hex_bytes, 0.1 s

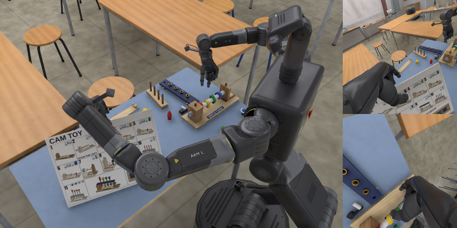R 173 1034 1225, -12 73 -67, 53 62 58, 39, tips 15 9 124, 15 84 126, 6 43 74, -10 40 66, -22 39 59. L -240 827 793, 32 94 10, 29 0 -96, 32, tips 14 -14 125, 15 -80 125, 7 -43 74, -10 -40 66, -21 -39 59. Base. Camera 1878, 0 72 70, 100 0 0

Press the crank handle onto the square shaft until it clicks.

86476088C73181685B95F800800800800800800800800800800800800800800800800800800800800800AA1800800800800800800800800800800800800800800800800800800
